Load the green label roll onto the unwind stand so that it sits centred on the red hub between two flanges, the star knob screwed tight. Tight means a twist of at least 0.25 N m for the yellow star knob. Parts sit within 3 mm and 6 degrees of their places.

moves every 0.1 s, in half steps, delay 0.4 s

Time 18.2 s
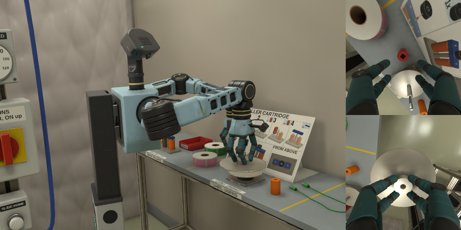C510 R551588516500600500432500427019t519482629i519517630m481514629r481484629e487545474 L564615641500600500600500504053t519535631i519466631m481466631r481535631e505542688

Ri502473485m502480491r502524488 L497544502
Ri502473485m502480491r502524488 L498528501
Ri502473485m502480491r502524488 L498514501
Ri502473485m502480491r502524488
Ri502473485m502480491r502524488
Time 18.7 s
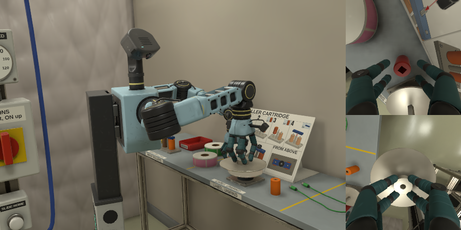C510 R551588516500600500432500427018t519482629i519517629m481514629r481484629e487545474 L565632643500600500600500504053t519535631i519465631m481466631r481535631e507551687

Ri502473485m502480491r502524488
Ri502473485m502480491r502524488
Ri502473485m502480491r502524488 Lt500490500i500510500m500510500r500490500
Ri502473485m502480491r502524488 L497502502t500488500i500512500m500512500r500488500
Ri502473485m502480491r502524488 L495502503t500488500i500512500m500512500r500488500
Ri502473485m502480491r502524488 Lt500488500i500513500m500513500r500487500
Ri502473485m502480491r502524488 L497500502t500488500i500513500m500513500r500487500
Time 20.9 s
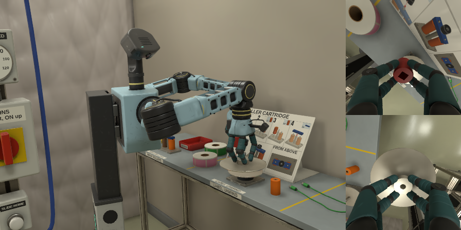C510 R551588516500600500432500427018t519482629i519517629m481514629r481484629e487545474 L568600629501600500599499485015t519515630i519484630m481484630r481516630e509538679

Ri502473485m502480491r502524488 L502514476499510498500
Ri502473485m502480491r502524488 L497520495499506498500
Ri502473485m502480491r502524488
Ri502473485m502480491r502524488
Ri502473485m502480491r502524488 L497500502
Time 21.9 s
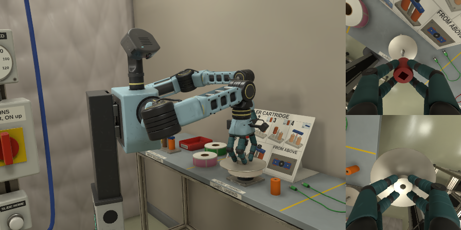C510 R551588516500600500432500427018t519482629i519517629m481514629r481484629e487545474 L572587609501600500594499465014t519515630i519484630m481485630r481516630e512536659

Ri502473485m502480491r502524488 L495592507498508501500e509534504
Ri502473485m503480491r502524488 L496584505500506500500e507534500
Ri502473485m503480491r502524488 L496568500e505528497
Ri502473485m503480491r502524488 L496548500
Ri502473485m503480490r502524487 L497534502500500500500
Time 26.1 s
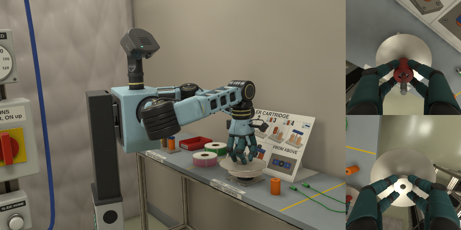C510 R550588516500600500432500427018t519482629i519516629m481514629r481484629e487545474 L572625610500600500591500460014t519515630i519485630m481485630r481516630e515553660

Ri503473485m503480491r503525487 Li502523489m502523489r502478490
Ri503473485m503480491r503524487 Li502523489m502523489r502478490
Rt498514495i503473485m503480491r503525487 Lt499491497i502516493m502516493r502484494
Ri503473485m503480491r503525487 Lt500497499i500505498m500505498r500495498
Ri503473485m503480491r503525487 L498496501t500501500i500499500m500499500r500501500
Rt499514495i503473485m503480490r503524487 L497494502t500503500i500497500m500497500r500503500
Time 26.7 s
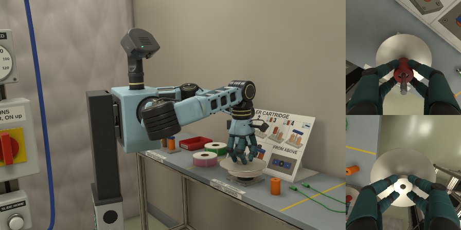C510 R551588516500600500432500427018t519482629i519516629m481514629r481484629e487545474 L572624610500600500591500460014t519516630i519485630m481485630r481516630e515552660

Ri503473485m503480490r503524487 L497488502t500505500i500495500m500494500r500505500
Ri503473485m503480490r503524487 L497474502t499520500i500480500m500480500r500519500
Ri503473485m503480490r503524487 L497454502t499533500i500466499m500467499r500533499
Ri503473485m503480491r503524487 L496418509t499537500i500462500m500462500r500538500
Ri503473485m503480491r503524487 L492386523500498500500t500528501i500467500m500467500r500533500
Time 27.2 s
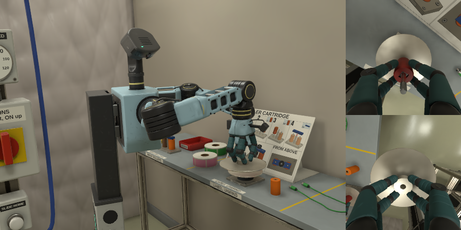C510 R551588516500600500432500427019t518482629i519516629m481514629r481484629e487545474 L572624610499600500591500460020t519518630i519482631m481482631r481519631e515552660

Ri503473485m503480491r503524487 L487370549500494500500t500516500
Ri503473485m503480491r503524487 L480376578500492500500t500508499
Ri503473485m503480491r503524487 L475392606500492500500
Ri503473485m503480490r503524487 L474414628501492502500t500501500
Ri503473485m503480490r503524487 L472436640501490502500
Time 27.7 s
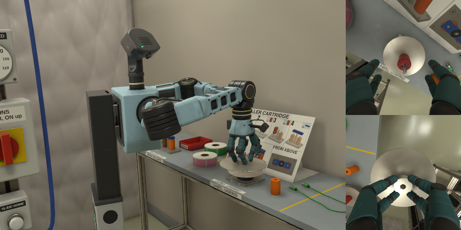C510 R551588516500600500432500427019t519482629i519516629m481514629r481484629e487545474 L572609612500600500592500460105t518561632i519440632m481440632r481561632e514546662

Ri503473485m503480491r503524487 L472456648501490502500
Ri503473485m503480491r503524487 L466472651501490502500
Ri503473485m503480491r503525487 L465484652501492502500
Ri503473485m503480491r503525487 L463494653501492502500e434500582
Ri503473485m503480491r503524487 L464502654501492502500
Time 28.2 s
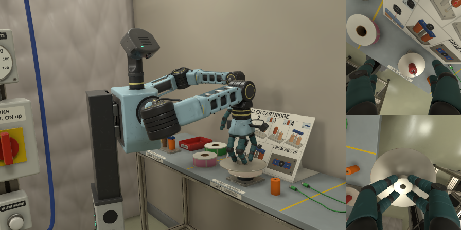C510 R551588516500600500432500427019t519482629i519516629m481514629r481484629e487545474 L567589637501600500594499467112t518566631i519433631m481434631r481567631e507534681

Ri503473485m503480490r503524487 L466512653501490502500
Ri503473485m503480490r503524487 L467520652501490502500
Ri503473485m503480491r503525487 L465534649501490502500
Ri503473485m503480491r503525487 L465548644501490502500
Ri503473485m503480491r503524487 L467566639501490502500
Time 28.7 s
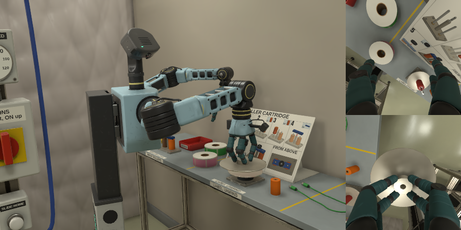C510 R551588516500600500432500427019t519482629i519516629m481514629r481484629e487545474 L561586669501600499596499473112t518566631i519433631m481434631r481567631e492534702

Ri503473485m503480491r503524487 L470580628503492501500
Ri503473485m503480491r503524487 L474588604503492501500
Ri503473485m503480491r503525487 L480588578502494499500e485528513
Ri503473485m503480491r503525487 L487580546502494499500
Ri503473485m503480491r503524487 L494564522
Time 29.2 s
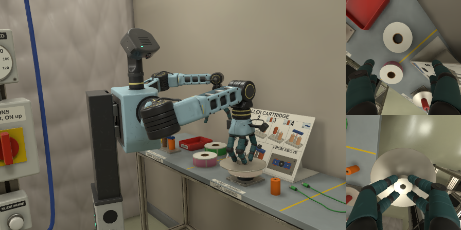C510 R550588516500600500432500427019t519482629i519516629m481514629r481484629e487545474 L554596700500600499598500480112t518566631i519433631m481434631r481567631e479540713

Ri503473485m503480491r503524487 L497538506
Ri503473485m503480491r503524487
Ri503473485m503480491r503525487
Ri503473485m503480491r503525487
Ri503473485m503480491r503525487
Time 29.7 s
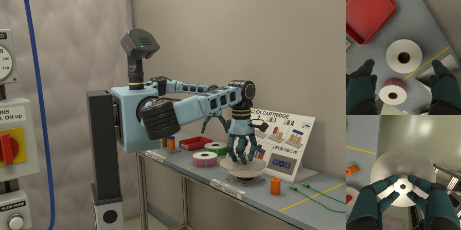C510 R551588516500600500432500427019t519482629i519516629m481514629r481484629e487545474 L551613713500600500599500484112t518566631i519433631m481434631r481567631e475546716

Ri503473485m503480491r503524487 Lt500501500
Ri503473485m503480491r503524487 Lt500506498i500495498m500495498r500505498
Ri503473485m503480491r503525487 Lt500516492i500485492m500485492r500515492
Ri503473485m503480491r503525487 Lt500523486i500477486m500477486r500523486
Ri503473485m503480491r503525487 Lt500522484i500477484m500477484r500523484
Ri503473485m503480491r503524487
Ri503473485m503480491r503524487
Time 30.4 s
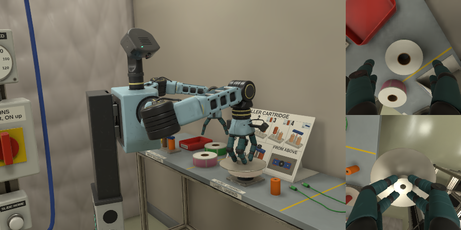C510 R551588516500600500432500427019t519482629i519516629m481514629r481484629e487545474 L551614713500600500599500484112t518568631i519433631m481433631r481567631e475547717

Ri503473485m503480491r503525487
Ri503473485m503480491r503525487
Ri503473485m503480491r503525487 L498504501t500492506i500507505m500507505r500493505
Ri503473485m503480491r503525487 L498520501t500495504i500502501m500501501r500499501
Ri503473485m503480491r503525487 L500542500t500496504i500507506m500507506r500493506
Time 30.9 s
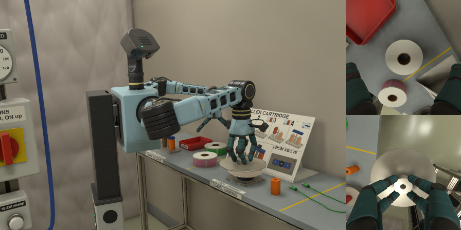C510 R551588516500600500432500427019t519482629i519516629m481514629r481484629e487545474 L551614713500600500599500484112t518594613i519407614m481407614r481593614e475547717

Ri503473485m503480491r503525487 L499570498t500495503i500509505m500505503r500491505
Ri503473485m503480491r503525487 L499588498t500497502i500504502m500509505
Ri503473485m503480491r503525487 L499588498t500499500i500498498m500499499r500502497
Ri503473485m503480491r503525487 L499574498t500494503i500509505m500510506r500494504
Ri503473485m503480491r503525487 L499556498t500497501i500504502m500503501r500498501
Ri503473485m503480491r503525487 L497538499t500496502m500503501
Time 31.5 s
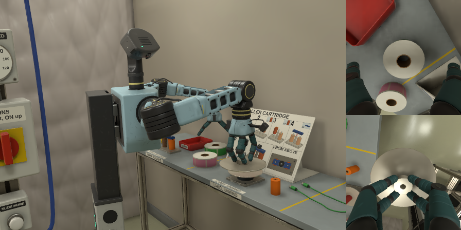C510 R550588516500600500432500427019t519482629i519516629m481514629r481484629e487545474 L552620713500600500599500484112t518588618i519413619m481412618r481587619e476549716

Ri503473485m503480491r503525487 L497520499t500497502i500503502m500503501r500496502
Ri503473485m503480491r503525487 L498508501t500499500i500500499m500500499r500500499
Ri503473485m503480491r503525487
Ri503473485m503480491r503525487 Lt500501499
Ri503473485m503480491r503525487
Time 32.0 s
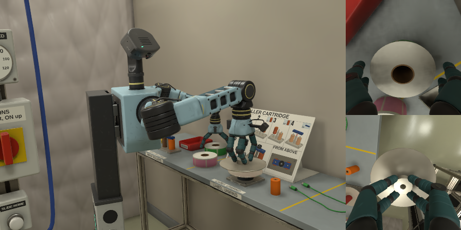C510 R551588516500600500432500427019t519482629i519516629m481514629r481484629e487545474 L552636713500600500599500484112t518582621i519419622m481419622r481581622e479555715

Ri503473485m503480491r503525487 Lt500493505i500506505m500506505r500493505
Ri503473485m503480491r503525487 L496500500t500488508i500511508m500511508r500488508
Ri503473485m503480491r503525487 L496502500t500488507m500510507
Ri503473485m503480491r503525487 Lt500489506i500512506m500512506r500489506
Ri503473485m503480490r503525487 Lt500499500i500503501m500503501r500499500
Ri503473485m503480490r503525487 L498504501t500489504i500520507m500519507r500483506
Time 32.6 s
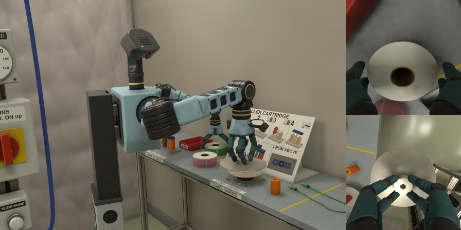C510 R551588516500600500432500427019t519482629i519516629m481514629r481484629e487545474 L552637713500600500599500484112t518580622i519420622m481421622r481580622e479556715

Ri503473485m503480491r503525487 Lt500478506i500537508m500537508r500465507
Ri503473485m503480491r503525487 Lt500470507i500548507m500548507r500454507
Ri503473485m503480491r503525487 L498500501
Ri503473485m503480491r503525487 L497482499
Ri503473485m503480491r503525487 L497456499
Ri503473485m503480491r503525487 L500414500
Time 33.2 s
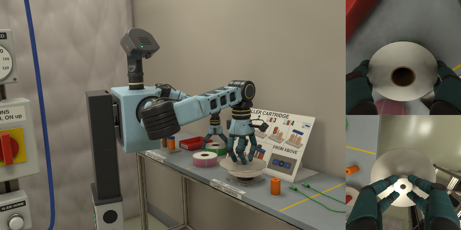C510 R550588516500600500432500427019t519482629i519516629m481514629r481484629e487545474 L552637713500600500599500484112t519570628i519429628m481429628r481570628e479556715

Ri503473485m503480491r503525487 L497384499
Ri503473485m503480491r503525487 L498364497e486450503
Ri503473485m503480490r503525487 L497360495e493448500
Ri503473485m503480490r503525487 L502360483e499448494
Ri503473485m503480491r503525487 L505366472e507452489
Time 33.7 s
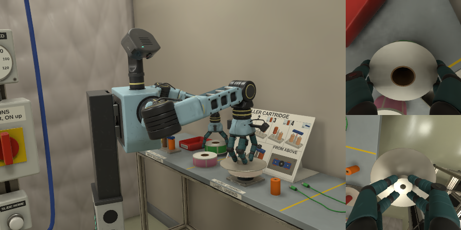C510 R551588516500600500432500427019t519482629i519516629m481514629r481484629e487545474 L552631713500600500599500484112t519565630i519433630m481433630r481566630e478554716

Ri503473485m503480491r503525487 L511372450
Ri503473485m503480491r503525487 L513384430
Ri503473485m503480491r503525487 L517402405
Ri503473485m503480491r503525487 L521424387
Ri503473485m503480491r503525487 L524448373
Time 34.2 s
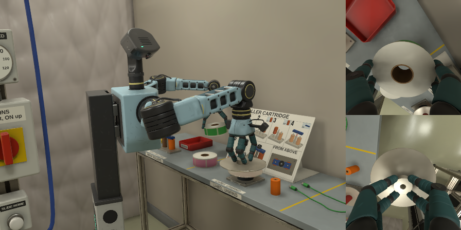C510 R551588516500600500432500427019t519482629i519516629m481514629r481484629e487545474 L553602711501600500599499484112t519565630i519433630m481433630r481566630e475543716

Ri503473485m503480490r503525487 L526468368
Ri503473485m503480490r503525487 L527480367e560478447
Ri503473485m503480491r503525487 L525488366e560480443
Ri503473485m503480491r503525487 L523490367i501543505m501544505r501460505e557482438
Ri503473485m503480491r503525487 L521492368e558488432
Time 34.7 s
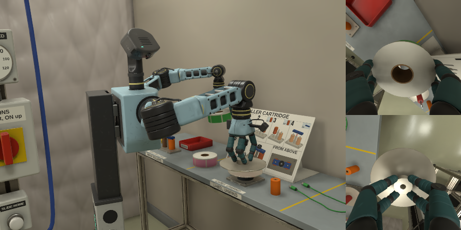C510 R551588516500600500432500427019t519482629i519516629m481514629r481484629e487545474 L557583691500600501599500484112t519565630i519433630m481433630r481565630e482535710

Ri503473485m503480491r503525487 L521492368e557490426
Ri503473485m503480491r503525487 L523494367e556490417
Ri503473485m503480490r503525487 L520498366e555496411
Ri503473485m503480490r503525487 L520504366e552502406
Ri503473485m503480491r503525487 L520512366t498476505i501543505m501543505r501460505e548510399
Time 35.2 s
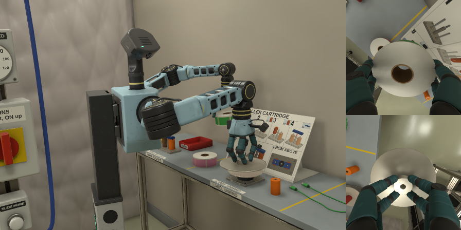C510 R551588516500600500432500427019t519482629i519516629m481514629r481484629e487545474 L563581662500600501599500484112t520565630i519433630m481433630r481565630e495531697

Ri503473485m503480491r503525487 L521524368i501543505m501543505r501460505e543518395
Ri503473485m503480491r503525487 L521542375i501543504m501544504r501460504e539530395
Ri503473485m503480491r503525487 L517562389i501543504m501544504r501461504e532538403
Ri503473485m503480491r503525487 L510586421i501543504m501544504r501461504e525546431
Ri503473485m503480490r503525487 L505602453i501543504m501544504r501461504e517550461
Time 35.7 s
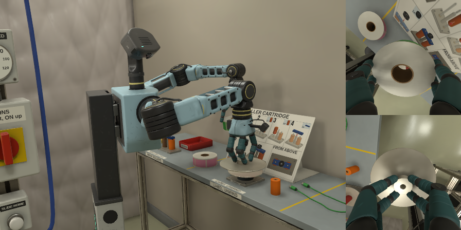C510 R551588516500600500432500427019t519482629i519516629m481514629r481484629e487545474 L568581633499600501599501484112t519564630i519433630m481433630r481565630e507530678

Ri503473485m503480490r503525487 L501596481i501543504m501544504r501462504
Ri503473485m503480491r503525487 L498580497i501543504m501544504r501462504
Ri503473485m503480491r503525487 L496558500i501543504m501544504r501462504
Ri503473485m503480491r503525487 L496538500i501543504m501544504r502462504
Ri503473485m503480491r503525487 L496520500i502543504m502544504r502462504
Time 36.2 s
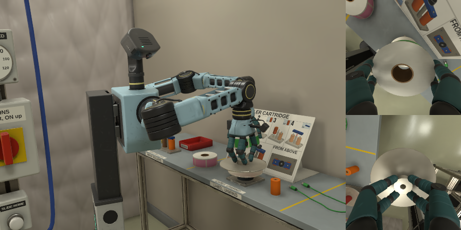C510 R551588516500600500432500427019t519482629i519516629m481514629r481484629e487545474 L572596611499600501599501484112t519564630i519433630m481433630r481564630e513538660

Ri503473485m503480490r503525486 Li502543504m502544504r502462504
Ri503473485m503480490r503525486 Li502543504m502544504r502462504
Ri503473485m503480491r503525487 Li502543504m502544504r502462504
Ri503473485m503480491r503525487 Li502543504m502544504r502462504
Ri503473485m503480491r503525487 L495496503499500503500i502543504m502544504r502462504
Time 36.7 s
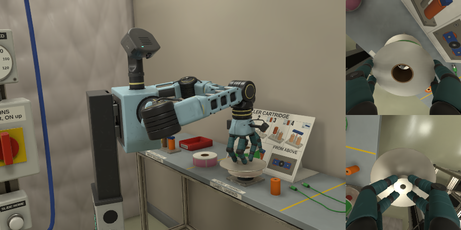C510 R551588516500600500432500427019t519482629i519516629m481514629r481484629e487545474 L572610610500600500599500484112t519564630i519434630m481433630r481564630e514544659

Ri503473485m503480491r503525487 L497496506499498510500i502543504m502544504r502462504
Ri503473485m503480490r503525486 L497498506497500518500i502543504m502544504r502462504
Ri503473485m503480490r503525486 L497502506497500515500i502543504m502544504r502462504
Ri503473485m503480491r503525487 L497506502i502543504m502544504r502462504
Ri503473485m503480491r503525487 L497510502i502543504m502544504r502462504
Ri503473485m503480491r503525487 L495512503i502543504m502544504r502462504
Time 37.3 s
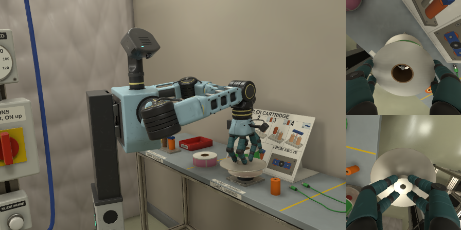C510 R551588516500600500432500427019t519482629i519516629m481514629r481484629e487545474 L572610610498600500599502484112t519564630i519434630m481433630r481564630e514545659

Ri503473486m503480491r503525487 L495512503i502543504m502544504r502462504
Ri503473485m503480490r503525486 L497510502i502543504m502544504r502462504
Ri503473485m503480490r503525487 L497510502i502543504m502544504r502462504
Ri503473485m503480491r503525487 L497510502i502543504m502544504r502463504
Ri503473485m503480491r503525487 L497510502i502543504m502544504r502463504
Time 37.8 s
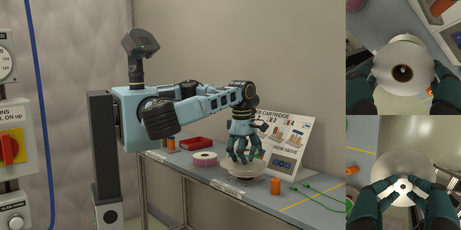C510 R551588516500600500432500427019t519482629i519516629m481514629r481484629e487545474 L572612610491600499598509484112t519564630i519434630m481433630r481564630e515548656

Ri503473486m503480491r503525487 L497508502i502543504m502544504r502463504
Ri503473486m503480491r503525487 L496508500i502543504m502544504r502463504
Ri503473485m503480490r503525486 L496510500i502543504m502544504r502463504
Ri503473485m503480490r503525487 L496510500i502543504m502544504r502463504
Ri503473485m503480491r503525487 L497512502i502543504m502544504r502463504
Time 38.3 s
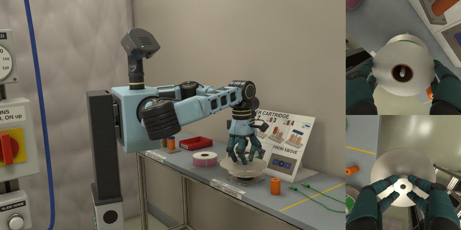C510 R551588516500600500432500427019t519482629i519516629m481514629r481484629e487545474 L572615610491600499598509484112t519564630i519434630m481433630r481564630e515550656

Ri503473485m503480491r503525487 L497510502i502543504m502544504r502463504
Ri503473486m503480491r503525487 L497510502i502543504m502544504r502463504
Ri503473485m503480490r503525486 L497510502i502543504m502544504r502463504
Ri503473485m503480490r503525486 L495510503i502543504m502544504r502463504
Ri503473485m503480491r503525487 L495510503i502543504m502544504r502463504
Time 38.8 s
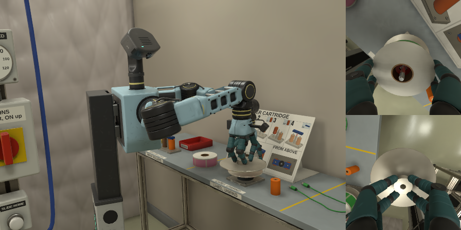C510 R551588516500600500432500427019t519482629i519516629m481514629r481484629e487545474 L572618610491600499598509484112t519564630i519434630m481433630r481564630e515551655

Ri503473485m503480491r503525487 L495510503i502543504m502544504r502463504
Ri503473485m503480491r503525487 L497510502i502543504m502544504r502463504
Ri503473486m503480491r503525487 L497510502i502543504m502544504r502463504
Ri503473485m503480490r503525486 L496510500i502544504m502544504r502463504
Ri503473485m503480490r503525486 L497512502i502544504m502544504r502463504
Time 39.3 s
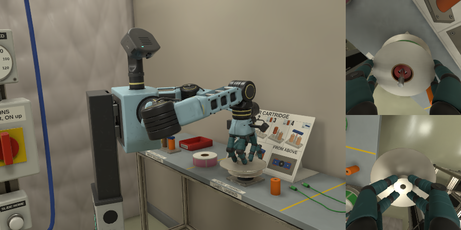C510 R551588516500600500432500427019t519482629i519516629m481514629r481484629e487545474 L572622610491600499598509484112t519564630i519434630m481433630r481564630e515553655

Ri503473485m503480491r503525487 L497496502t498476504i502544504m502544504r502463504
Ri503473485m503480491r503525487 Li502544504m502544504r502463504
Ri503473485m503480491r503525487 Li502544504m502544504r502463504
Ri503473486m503480491r503525487 Li502544504m502545504r502463504
Ri503473485m503480490r503525486 Li502544504m502545504r502463504
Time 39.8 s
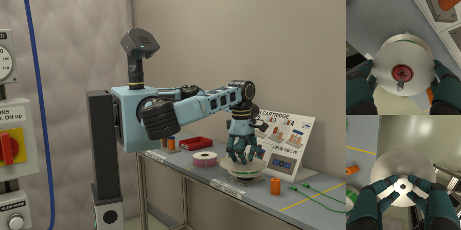C510 R550588516500600500432500427019t519482629i519516629m481514629r481484629e487545474 L572623610491600499598509484112t519564630i519433630m481433630r481564630e515554654

Ri503473485m503480490r503525486 Li502544504m502545504r502464504
R496494509500496500500i503473485m503480491r503525487 L497498502t499485504i502529506m502529506r502476505
R498486533500482500500i503473485m503480491r503525487 Lt500497501i500506502m500507502r500495502
R501474566500462500500i503473486m503480491r503525487 L497496502t500502500i500498500m500498500r500502500
R503462606499438498500i503473486m503480491r503525487 L496492500t500503500i500497499m500497499r500503500
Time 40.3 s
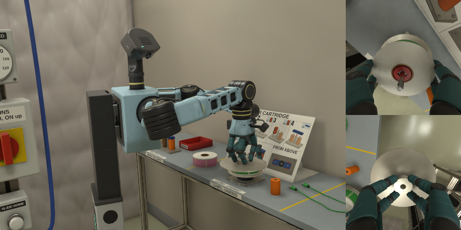C510 R551588516500600500432500427019t519482629i519516629m481514629r481484629e487545474 L572623610491600499598509484112t519563630i519434630m481434630r481564630e515554655

R504452636499420498500i503473485m503480490r503525486 L497484502t500506499i500495498m500494498r500505499
R503448650500412500500i503473485m503480490r503525487 L497472502t500516491i500486491m500486491r500515491
R503448655500408500500i503473485m503480491r503525487 L496450505499500498500t500513492i500490493m500490493r500512492
R501448659502408499500i503473485m503480491r503525487 L493410508501500497500t500507495i500494496m500494496r500508495
R499448660502408499500i503473485m503480491r503525487 L485376518500500496500m500499499r500502498
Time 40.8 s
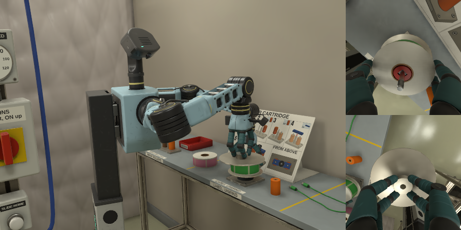C510 R551585525500600500447500415019t519482629i519516629m481514629r481484629e496547475 L572623610491600499598509484112t519567630i519431629m481431629r481567630e515554655

R497446661502408499500i503473485m503480491r503525487e605450620 L467366539500500496500t500499501
R498446653502410499500i503473485m503480491r503525487e580428620 L447378565
R501450642502418499500i503473485m503480491r503525487e555420609 L426408593501500497500
R504458624502428499500i503473485m503480491r503525487e534422596 L413436610
R504468596502444499500i503473485m503480491r503525487e517436571 L403460620500500500500
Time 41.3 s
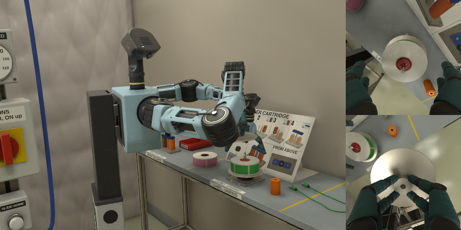C510 R553574559500600500513500401019t519482629i519516629m481514629r481484629e531554494 L572609611493600499599507484112t519580623i519420623m481420623r481580623e515546659

R503478565503460498500i503473485m503480491r503525487e507454549 L399476625500500500500
R501488534503478498500i503473486m503480491r503525487e502476524 L398488628502500499500
Ri503473486m503480491r503525487e500490509 L396496629
Ri503473485m503480491r503525487 L397498630500500500500
Ri503473485m503480491r503525487 L400500627501500502500
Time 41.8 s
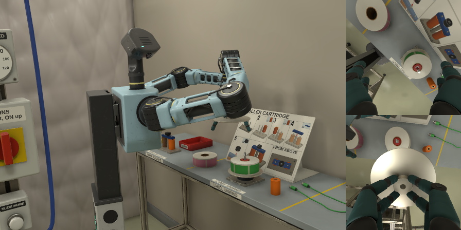C510 R554564588500600499566499425019t519482629i519516629m481514629r481484629e544538518 L558590630497600499599503484112t519579623i519421623m481421623r481579623e504533685

R498498501i503473485m503480490r503525487 L408500617502500499500
Ri503473485m503480490r503525487 L420500599
Ri503473486m503480491r503525487 L438496577
Ri503473486m503480491r503525487 L456494553503500501500
Ri503473486m503480491r503525487 L475496528
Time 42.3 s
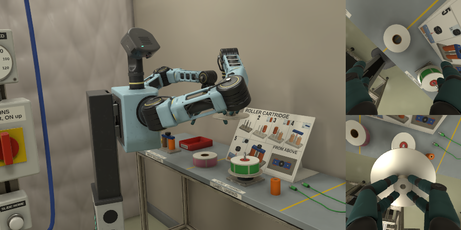C510 R554563592500600500573500432019t519482629i519516629m481514629r481484629e544535521 L537588658500600498599500484112t519579623i519421623m481421623r481579623e480534711

Ri503473485m503480490r503524487
Ri503473485m503480490r503524487
Ri503473485m503480490r503525487
Ri503473486m503480491r503525487
Ri503473486m503480491r503525487
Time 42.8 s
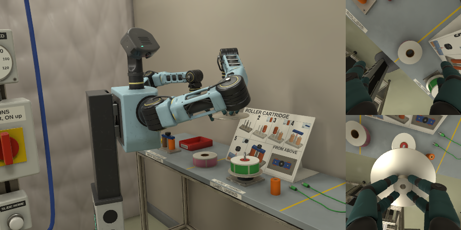C510 R554563593501600501573500432019t519482629i519516629m481514629r481484629e544535521 L524588674501600499599499484112t519579623i519421623m481421623r481579623e462539720

Ri503473486m503480491r503525487
R496498498i503473485m503480490r503524487 L498498497
R497498495i503473485m503480490r503524487
Ri503473485m503480490r503525487
R498498497i503473486m503480491r503525487
Ri503473486m503480491r503525487
Ri503473486m503480491r503524487
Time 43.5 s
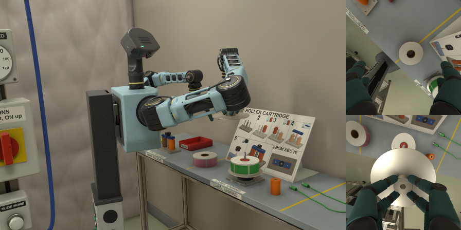C510 R554563593501600501573500432019t519482629i519516629m481514629r481484629e544535521 L524588675500600500599499484112t519579623i519421623m481421623r481579623e462539720

Ri503473485m503480490r503524487
R505510504i503473485m503480490r503525487e499496503
R515528514i503473486m503480491r503525487e500494507
R529554527i503473486m503480491r503525487e505504518 Le500496500
R542576538i503473486m503480491r503524487e513518527
R550592547i503473485m503480490r503524487
R552602551i503473485m503480490r503524487 L499500498
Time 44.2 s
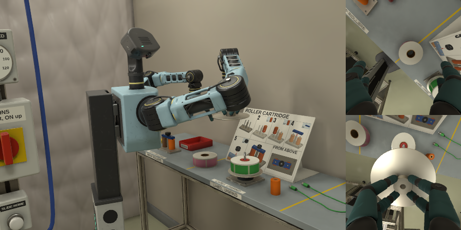C510 R554564593501600501573500432019t519482629i519516629m481514629r481484629e544535521 L524588675500600500599499484112t519579623i519421623m481421623r481579623e462539720

R550606552i503473485m503480490r503524487
R547606549i503473485m503481491r503525487
R535602537i503473485m503481491r503525487
R524596526i503473485m503481491r503524487
R511576512i503473485m503481491r503524487
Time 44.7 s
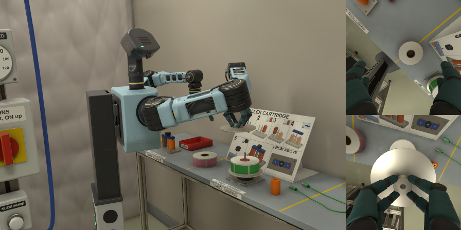C510 R563580601500600500573500432019t519482630i519516629m481514629r481484629e547539527 L524588675500600500599499484112t519579623i519421623m481421623r481579623e462538720

R504554502i503473485m503481491r503524487
R499530498i503473485m503481491r503524487
R498512497500500500500i503473485m503481491r503524487
Rt499515494i503473485m503481491r503524487
Ri503473485m503481491r503524487
